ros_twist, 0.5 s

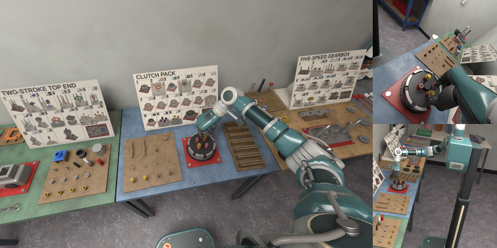R 503 -180 905, 0 -1 -100, -16 99 -1, 6, tips 16 32 125, 16 61 126, 7 45 62, -10 42 56, -22 42 51. Base. Head -11 53. Camera 127 -19 1527, 59 -11 -80, -19 -98 0

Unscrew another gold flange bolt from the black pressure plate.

twist: {linear: {x: 0.000, y: 0.002, z: 0.002}, angular: {x: 0.00, y: -0.01, z: -2.03}}
gripper: {position: 0.009}
thumb: {thumb_x: -0.001, thumb_y: -0.002, thumb_z: 0.000}
index: {index_x: -0.001, index_y: 0.003, index_z: 0.000}
middle: {middle_x: -0.002, middle_y: -0.003, middle_z: 0.019}
ring: {ring_x: 0.001, ring_y: -0.004, ring_z: 0.014}
little: {little_x: 0.001, little_y: -0.005, little_z: 0.014}
cmd_vel: {linear: {x: 0.000, y: 0.000}, angular: {z: 0.000}}
head: {pan: 0.00, tilt: 0.00}
